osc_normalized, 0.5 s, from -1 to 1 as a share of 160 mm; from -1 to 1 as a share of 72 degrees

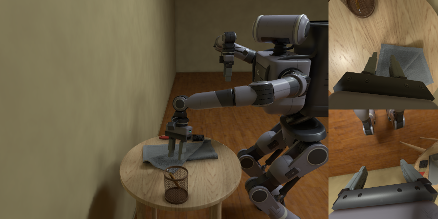R 311 -33 968, 0 0 -100, 0 100 0, 94. L 561 501 781, 11 23 -97, 88 -47 -2, 36. Camera 493 1407 1312, 11 -93 -35, -99 -11 -3

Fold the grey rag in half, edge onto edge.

[0.000, 0.000, 0.000, 0.000, 0.000, 0.000, -1.00, 0.030, 0.049, -0.150, -0.001, 0.000, 0.007, 0.24]
